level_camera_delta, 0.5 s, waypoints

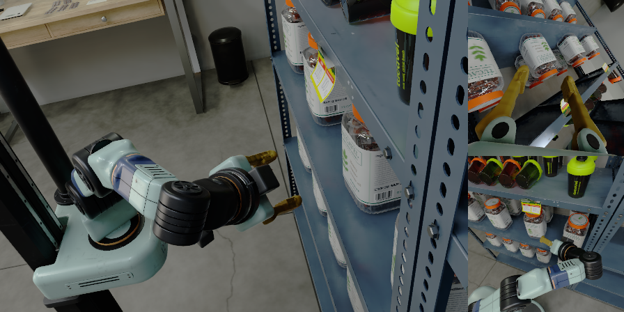R -13 422 454, 43 55 71, -35 -63 70, 60. Camera 1574, -12 62 78, 98 18 0

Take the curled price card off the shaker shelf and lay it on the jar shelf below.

R532477532539496476500
